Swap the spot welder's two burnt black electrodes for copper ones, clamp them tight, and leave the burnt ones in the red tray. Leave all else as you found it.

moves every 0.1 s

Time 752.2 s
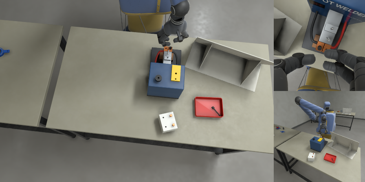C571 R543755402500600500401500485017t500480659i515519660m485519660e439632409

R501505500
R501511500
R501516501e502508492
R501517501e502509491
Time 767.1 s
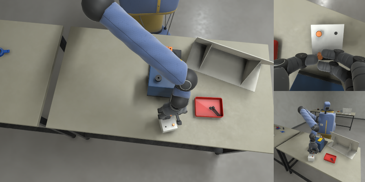C571 R542781310500600500401500485001t500486658i515513661m485506658e464661386

R501487502
R501489502t500505498i500493497m500499500
R501491501
hold
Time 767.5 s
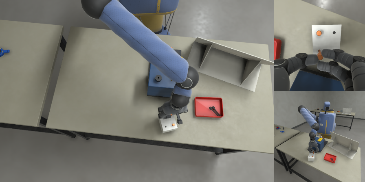C571 R542777310500600500401500485001t500487658i515514661m485506658e465659387

R501497501
hold
hold
R501490501
R501481501t500503498
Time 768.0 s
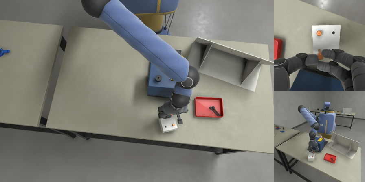C571 R542775310500600500401500485000t500487658i515514661m485505658e465658387

R501472502m500501500
R501467502
R501463505t500503499i500494497
R501463510
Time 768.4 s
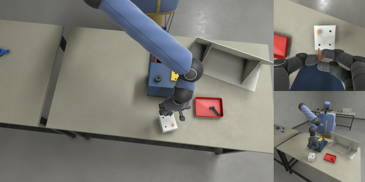C571 R542761311500600499401500485001t500486659i515513661m485506658e465651392

R502461518t500502499
R502460525
R501460532
R501462537m500501501
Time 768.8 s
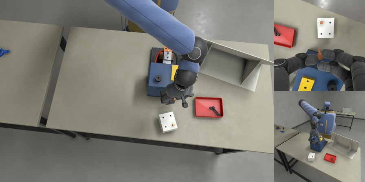C571 R542744322500600499401500485001t500486659i515513661m485506658e462641399

R501468542
R502474546
R502482550
R502487553e481487514
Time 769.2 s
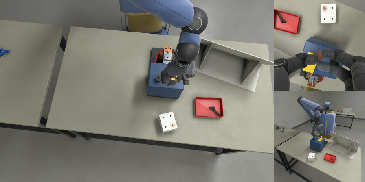C571 R542734342500600499401500485002t500486659i515513661m485507659e453632408

R502491555e481489513
R502492555e481491511
R502492555e481493510
R502493555e482494509
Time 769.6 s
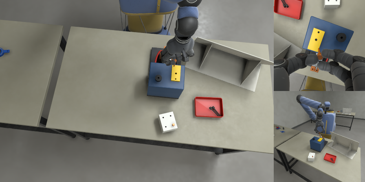C571 R543731366500600498401500485002t500486659i515513661m485507659e444627414

R502496555e484496508
R502499554e486498505
R502508551e488503500
R502517547e490506495
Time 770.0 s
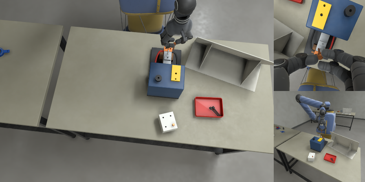C571 R543732388500600498401499485002t500486659i515513661m485507659e438625417

R502525542e493510490
R502527538e496512488
R502524530e498511489
R501517521
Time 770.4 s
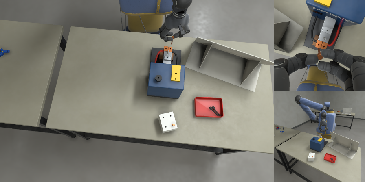C571 R543743402499600499401499485002t500486659i515513661m485507659e436628414

R501508512
hold
hold
hold
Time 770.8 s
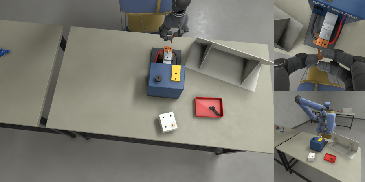C571 R543744404500600500401500485002t500486659i515513661m485507659e436629413

R501503499i500493496
R501508497
R502511495
R502512495
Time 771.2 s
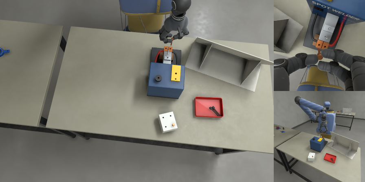C571 R543748402500600500401500485002t500486659i515513661m485507659e437631411

R501513497
R500513498
R501512500
R501512502
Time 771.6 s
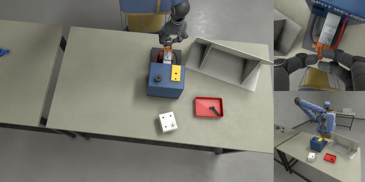C571 R543754401500600500401500485002t500486659i515513661m485507659e438634407

R502513502
R502515502e502508492
R502518503e503509491
R503519503e503510490
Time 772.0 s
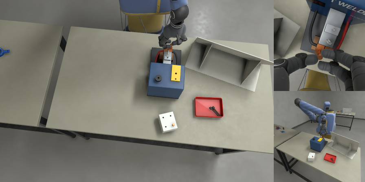C571 R544762401499600500401499485002t500486659i515513661m485507659e440637404

R503517502e503510490
R502515502e502510491
R501511502e500508493
R501508502t500502499i500495497e500506495
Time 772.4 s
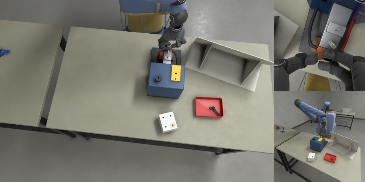C571 R544768401500600500401500485002t500486659i515513661m485507659e442641401

Rt500501500i500498499e499503497
Rt500499500i500501500m500501500
Rt500497500i500502500m500503500
R501500501t500496500i500503500m500504500
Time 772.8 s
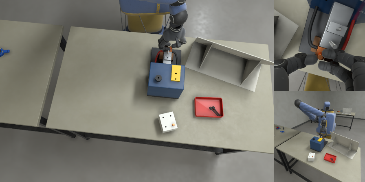C571 R544768402500600500401500485006t500484659i515515661m485509659e442641401

Rt500495500i500504500m500505500
R501499501t500496500i500506500m500509501
Rt500497500i500506500
Rt500498500m500506501
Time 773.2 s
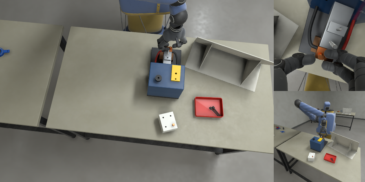C571 R544768402500600500401500485017t500479659i515521660m485517660e442641400

Ri500501500
Rt500501500i500499500
Rt500501500
Ri500498500
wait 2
R501491501
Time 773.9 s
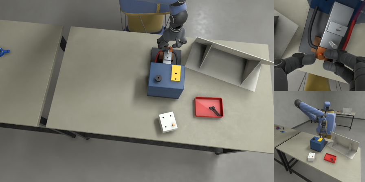C571 R544768402500600500401500485017t500480659i515519660m485519660e442641400

R501482501
R501474498
R501471494500499500500
R501468485500498500500e493486514
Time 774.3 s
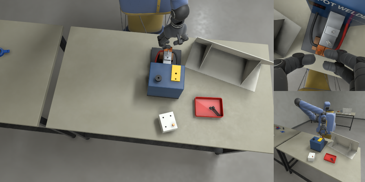C571 R544757399500600500401500484017t500480659i515519660m485519660e439637405

R501467476500497500500e495486514
R501467468500495500500e498488512
R501470461500494501500e502491509
R501477455500494501500e507494505
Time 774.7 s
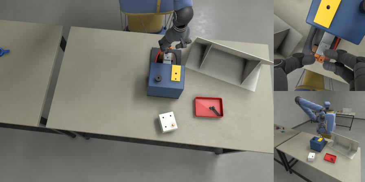C571 R544744384500600501403500476017t500480659i515519660m485519660e439631410

R501486452500494500500e511497501
R501494450499494500500e513501496
R501501449499494501500
R501505448499494501500
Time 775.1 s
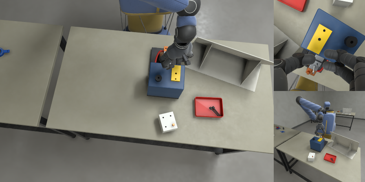C571 R544742362500600502405500468017t500480659i515519660m485519660e444631409

R501507448498494500500
R501507447498494500500
R501507447498494500500
R501508448499494500500
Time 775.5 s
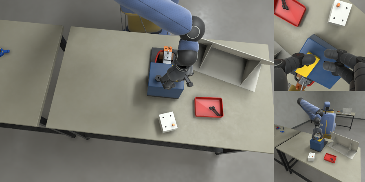C571 R544746338500600501409501459017t500480659i515519660m485519660e453636404

R501509448499494500500e530512489
R501513449498494500500e531515487
R502517453498493501500e529521484
R501525457498493501500e526526481
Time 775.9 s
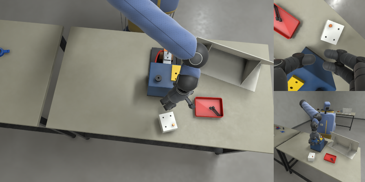C571 R544752317500600501413501450017t500480659i515519660m485519660e466642399

R501532460498494500500e523529480
R501534464498495500500
R501533468499495500500
R501527476499496500500
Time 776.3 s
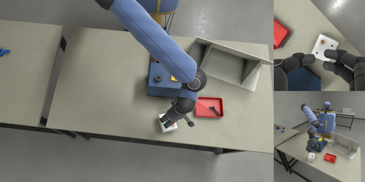C571 R544766301500600502417501444017t500480659i515519660m485519660e476653391

R502520484498497500500
R501509492
R501503499
hold
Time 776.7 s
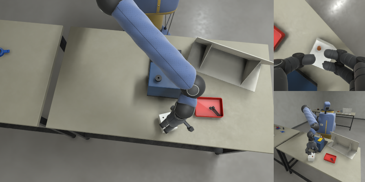C571 R544770298500600500419500442017t500480659i515519660m485519660e478657389

hold
R501506501
R501512501
R501517501
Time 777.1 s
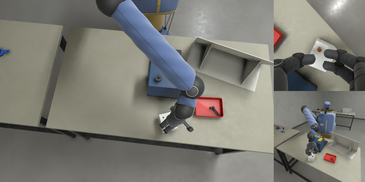C571 R544774298500600500419500442017t500480659i515519660m485519660e477659388

R501517501
R502517501
R501515501
R501512501
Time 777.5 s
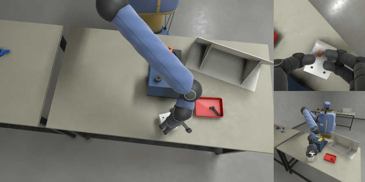C571 R544781298500600500418500442017t500480659i515519660m485519660e477663386

R501509501
R501507502
R501505501
hold
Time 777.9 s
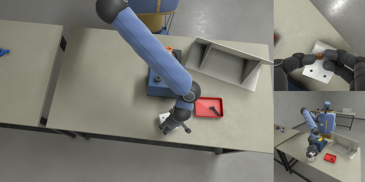C571 R544784298500600500418500442016t500480658i515519660m485519660e476665385

hold
Rt500503500i500496500m500496500
Rt500504500i500495500m500495500
Rt500504500i500495500
Rt500504500i500495500m500495500
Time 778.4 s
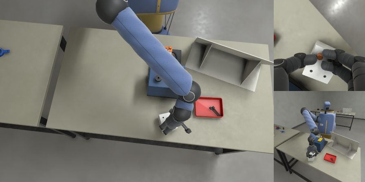C571 R544784297500600500418500442008t500484658i515514660m485514660e476665385

Ri500495500m500495500
Rt500498500i500501500
Ri500501500m500495500
Rt500501500i500499500m500501500
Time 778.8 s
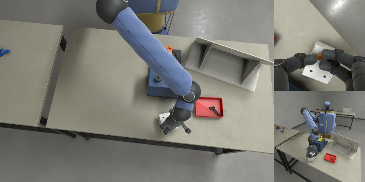C571 R544784297500600500418500442005t500483658i515513660m485509659e476665385

Rt500503499i500497499m500500499
Rt500506498i500495498m500499499
Ri500495498
Rm500497499
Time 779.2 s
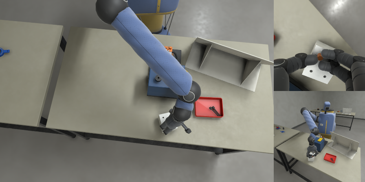C571 R544784297500600500418500442002t500486658i515513660m485507658e476665385

Ri500494498
Rt500504498
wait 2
Rt500502499i500497499
R500499502t500499500i500499500
R500498502t500498500i500502500m500502500
R501497502t500497500i500503500m500503500
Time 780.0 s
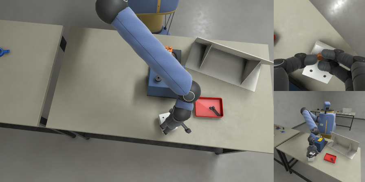C571 R544784298500600500418500442004t500484658i515514660m485507658e476664385

Rt500497500i500504500m500505500
R501497501i500503500
R500498501t500499500m500506501
R500500502m500505501
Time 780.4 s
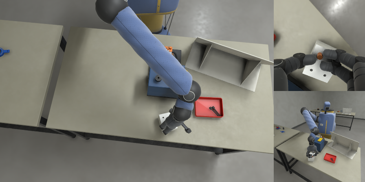C571 R544784298500600500418500442011t500482658i515517660m485513659e476664385

R500501502m500505502
R500501502
Rt500500501
Rt500505500i500495500m500496500
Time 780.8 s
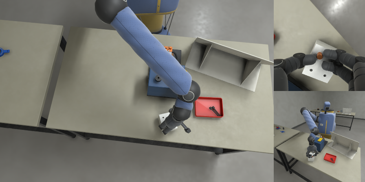C571 R544784298500600500418500442012t500482658i515517660m485516660e476664385

hold
Rt500505500i500495500m500495500
Rt500499500i500501500m500496500
Ri500501500m500496500
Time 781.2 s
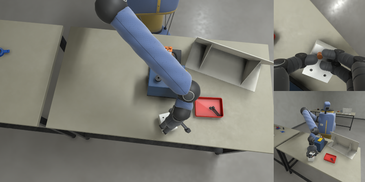C571 R544784298500600500418500442005t500485658i515514660m485511660e476664385

R501500501t500498500m500495500
Rt500501500i500498500m500501500
Rt500504499i500497499m500501500
Rt500506498i500495498m500500499
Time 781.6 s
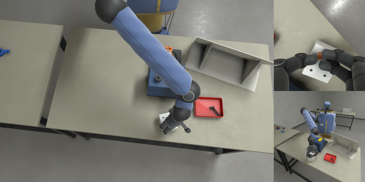C571 R544784298500600500418500442004t500486658i515514660m485509659e476664385

Rm500498498
Ri500495498m500497499
Ri500494498
R501500501
Rt500505498
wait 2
R501498501
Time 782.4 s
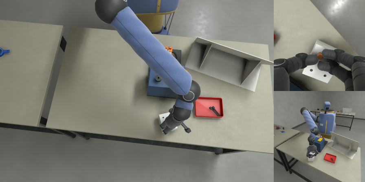C571 R544784298500600500418500442001t500486658i515514660m485506658e476664385

R501496501
R501492501
R500488501t500503498
R500486502t500501499i500495498m500501501
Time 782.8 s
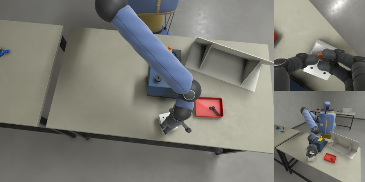C571 R544781298500600500418500442001t500487658i515514661m485506658e476663386

R501487501
R501489501t500502499
R501491501
R501494501
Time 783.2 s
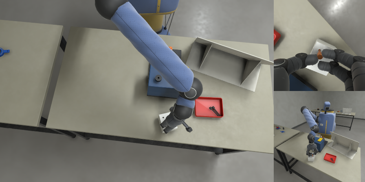C571 R544777298500600500418500442002t500486659i515514661m485507659e476661387

hold
hold
R500490501
R501481501
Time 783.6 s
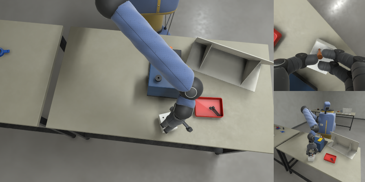C571 R544775298500600500418500442002t500486659i515514661m485507659e477660388

R501472502
R501468503t500502499m500501500
R500463505
R500463510
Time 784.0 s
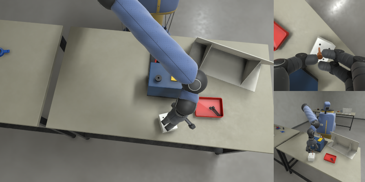C571 R544761299500600499418500442002t500486659i515514661m485508659e478653392

R499462518
R499462526
R498461533
R498463539
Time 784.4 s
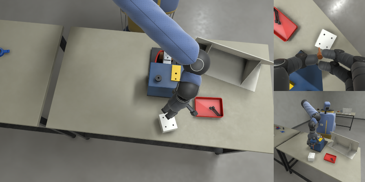C571 R543745311500600499418500442002t500486659i515514661m485508659e473641400

R498468543t500503499m500499500
R497474546i500495498
R497481549
R497487552t500503498
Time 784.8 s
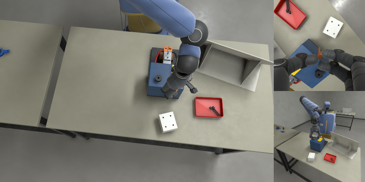C571 R541735331500600499418499442002t500486659i515514661m485507659e461630409

R497491554
R497492555
R497492555
R497493556
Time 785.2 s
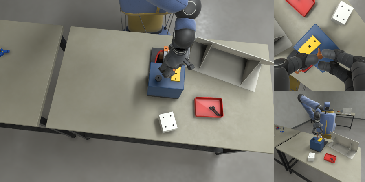C571 R539732354500600498418499442002t500486659i515514661m485507659e448624417

R497493555
R497493555
R497497554
R497503553
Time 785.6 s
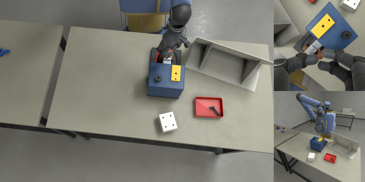C571 R537730377500600498418499442002t500486659i515514661m485507659e437621422

R497511550502500500500
R498519548
R498524543
R499526539e492509492
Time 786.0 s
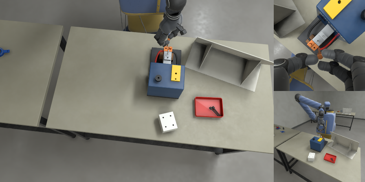C571 R536738396500600499419499442002t500486659i515514661m485507659e431623422

R500522531e495507493
R500516523
R500508512
hold
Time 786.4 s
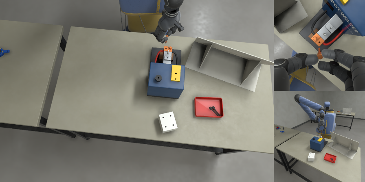C571 R535744404500600500419500442002t500486659i515514661m485507659e430624420

hold
hold
R502503499
R503507498
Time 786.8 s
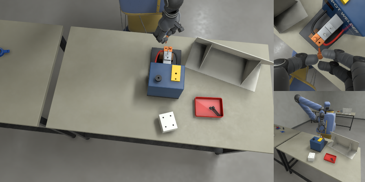C571 R536745403500600500418500442002t500486659i515514661m485507659e430625419

R504511497
R504513497
R503513497
R502512499
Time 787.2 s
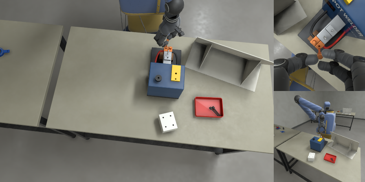C571 R537751402500600500418500442002t500486659i515514661m485507659e432628415

R502512501
R501513502
R501514502
R502515502e503506493
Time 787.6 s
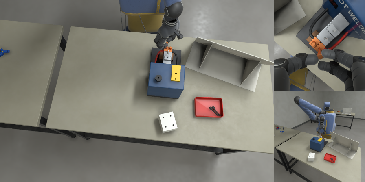C571 R537757402500600500418500442002t500486659i515514661m485507659e433631412

R502517502
R501518502
R501518502
R501515502
